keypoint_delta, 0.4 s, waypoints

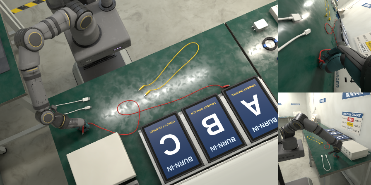R -354 1288 279, 4 97 -23, 99 -1 14, 3, tips 14 34 102, 19 49 104, 5 49 103. Base. Camera 2081, -6 94 33, 100 7 0

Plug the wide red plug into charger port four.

R500488500504500501495500499t500511496i499492498m499494498 B500500500
